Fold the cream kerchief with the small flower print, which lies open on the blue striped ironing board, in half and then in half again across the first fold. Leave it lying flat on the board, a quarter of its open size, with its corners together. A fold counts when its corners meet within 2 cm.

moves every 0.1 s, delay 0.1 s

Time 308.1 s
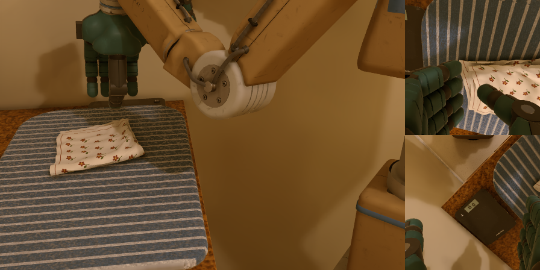C527 R478559521501600500437501422156t500404681i543593684m514593684r486593684l457593684e556514500 L452577463480597516526521406028t500526680i543472683m514472683r486472683l457472683e514555397

L496450479509500515500t500522500i500482500m500482500r500482500l500482500
L495454482509500514500t500522500i500481500m500481500r500481500l500481500
L497471489506500509500t500522500i500481500m500481500r500481500l500481500
L500489496t500522500i500481500m500481500r500481500l500481500
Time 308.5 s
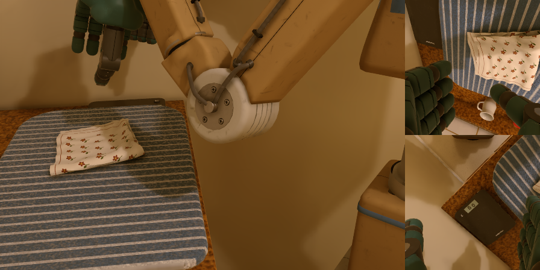C527 R478559521501600500437501422156t500404681i543593684m514593684r486593684l457593684e556513500 L450557455459587529519539410071t500548681i543452683m514452683r486452683l457452683e511556385

Lt500522500i500481500m500481500r500481500l500481500
Lt500522499i500482500m500482500r500482500l500482500
Lt500517499i500486500m500486500r500486500l500486500
Li500491500m500491500r500491500l500491500
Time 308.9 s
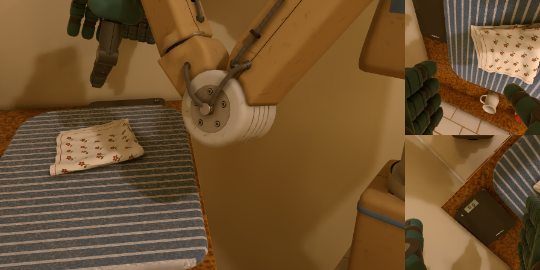C527 R478559521501600500437501422156t500404681i543593684m514593684r486593684l457593684e556513500 L450556455459586529519539410119t500573681i543428684m514428684r486428684l457428684e511556385

hold
hold
Lt500502500
hold
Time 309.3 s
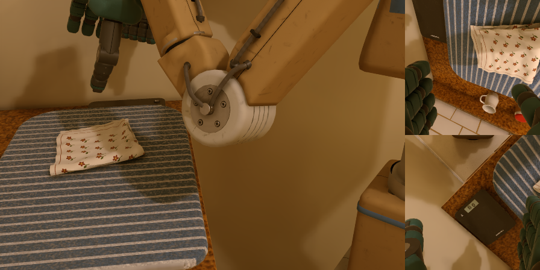C527 R478559521501600500437501422156t500404681i543593684m514593684r486593684l457593684e556513500 L450556454459586529519539410128t500578680i543424684m514424684r486424684l457424684e511555385

hold
hold
hold
hold
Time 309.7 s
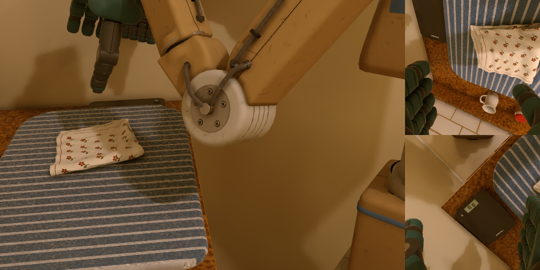C527 R478559521501600500437501422156t500404681i543593684m514593684r486593684l457593684e556513500 L450556454459586529519539410130t500579680i543424684m514424684r486424684l457424684e511555385

hold
hold
hold
hold
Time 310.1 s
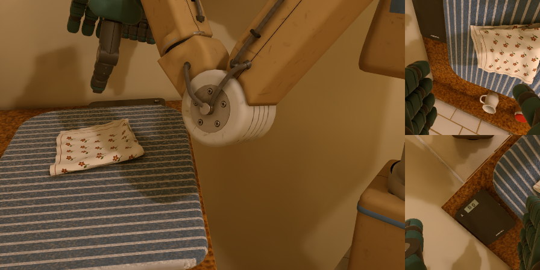C527 R478559521501600500437501422156t500404681i543593684m514593684r486593684l457593684e556513500 L450556454459586529519539410130t500579680i543424684m514424684r486424684l457424684e511555385

done
